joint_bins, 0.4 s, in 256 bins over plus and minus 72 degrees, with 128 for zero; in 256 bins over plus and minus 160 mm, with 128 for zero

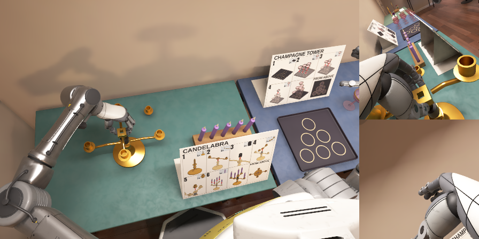R joints -17 37 80 116 -83 62 -138, 316 -593 558, 86 50 -11, 51 -80 30, 104, tips 9 -10 133, 25 112 135, 7 113 135, -11 113 131. L joints 69 48 -62 89 118 -78 -53, 598 129 252, -20 5 -98, 29 96 -1, 28, tips 15 -29 134, 26 -73 135, 7 -73 135, -11 -46 60. Torso joints 857. Base. Camera 185 171 1123, 36 -28 -89, -50 -86 7

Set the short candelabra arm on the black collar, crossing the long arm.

128 128 128 128 128 128 128 255 128 128 128 128 128 128 128 128 128 128 128 128 127 129 128 131 126 132 130 32 128 128 128 128 128 128 128 128 128 128 128 128 128 128 128 128
